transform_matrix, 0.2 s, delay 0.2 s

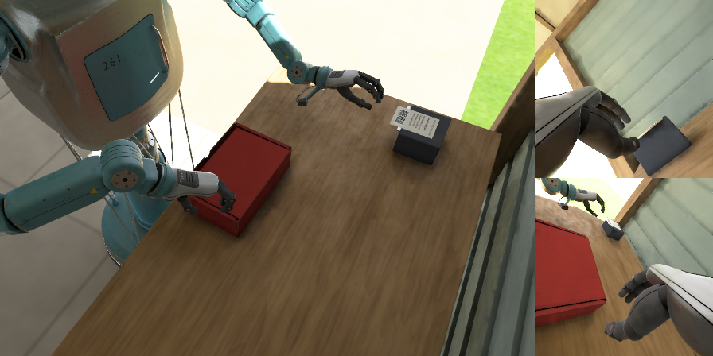R 476 -144 944, 6 6 -100, 70 71 9, 47, tips 15 16 125, 21 78 125, 4 78 125. L 587 401 873, 88 11 -47, -46 -6 -88, 27, tips 15 -26 124, 21 -68 125, 4 -68 125. Base. Camera 847 -445 1689, -34 47 -81, 81 58 0
right matrix: -0.715 0.696 0.062 0.476 0.699 0.712 0.061 -0.144 -0.001 0.087 -0.996 0.944; gripper: 0.047; thumb: 0.015 0.016 0.125; index: 0.021 0.078 0.125; middle: 0.004 0.078 0.125
left matrix: 0.130 -0.463 0.877 0.587 -0.992 -0.062 0.114 0.401 0.002 -0.884 -0.467 0.873; gripper: 0.027; thumb: 0.015 -0.026 0.124; index: 0.021 -0.068 0.125; middle: 0.004 -0.068 0.125
base: 0.000 0.000 0.000

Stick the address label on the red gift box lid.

right matrix: -0.715 0.696 0.061 0.477 0.699 0.712 0.061 -0.145 -0.001 0.086 -0.996 0.944; thumb: 0.015 0.015 0.125; middle: 0.004 0.079 0.125
left matrix: 0.129 -0.465 0.876 0.639 -0.992 -0.061 0.114 0.405 0.001 -0.883 -0.469 0.862; thumb: 0.016 -0.026 0.124
